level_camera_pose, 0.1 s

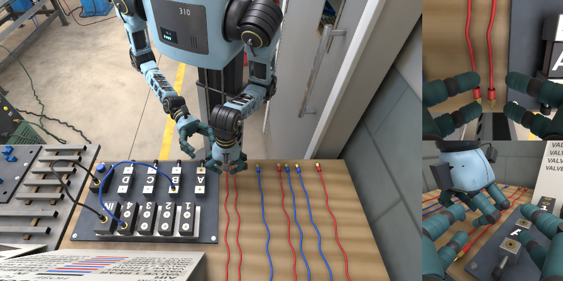R -64 627 500, 49 9 -86, -87 0 -50, 60, tips 19 -38 131, 19 39 131, -19 39 131, -19 -39 131. L 11 683 439, -1 99 -11, -100 -1 5, 22, tips 19 19 109, 19 -19 109, -19 -19 109, -19 19 109. Base. Camera 1591, -4 77 64, 100 6 0
R484657375549509414413500450060t500500500i500500500m500500500r500500500 L503671360499599489400499505022t500500500i500500500m500500500r500500500 B500500500

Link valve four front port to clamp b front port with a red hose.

R487655377552504415415500448060t500499500 L504677364500600499400500504022
